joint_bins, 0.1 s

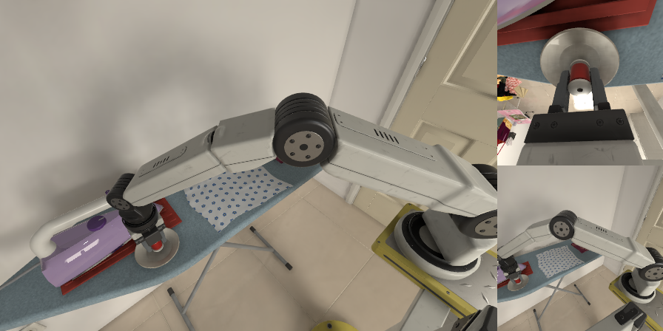R joints -44 64 60 0 57 44, 540 417 923, -1 0 -100, 0 -100 0, 27. Camera 173 426 1452, 56 -47 -68, -65 -76 0

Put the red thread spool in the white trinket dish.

128 129 128 128 127 128 67
